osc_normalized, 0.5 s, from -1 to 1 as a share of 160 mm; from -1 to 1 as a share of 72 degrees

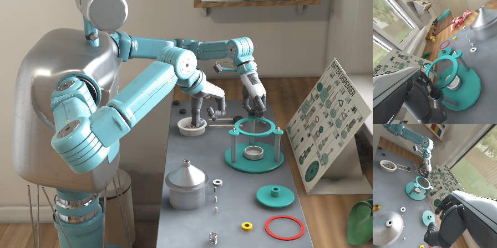R 450 -291 273, 0 0 -100, 77 64 0, 13, tips 17 27 106, 17 67 108, 6 43 74. L 598 62 127, 0 2 -100, -52 85 1, 18, tips 17 -24 106, 17 -70 108, 6 -44 71. Base. Camera 437 -1473 865, -3 89 -45, 100 2 -3

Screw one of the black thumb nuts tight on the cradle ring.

[0.000, 0.000, 0.000, 0.000, 0.000, 0.000, 0.72, 0.000, 0.000, 0.000, 0.000, 0.000, 0.000, 0.000, 0.000, 0.000, -0.019, 0.012, 0.001, 0.003, 0.003, 0.810, 0.74, 0.000, -0.030, 0.000, 0.002, 0.031, 0.001, 0.000, 0.001, 0.007, 0.000, 0.000, 0.000]
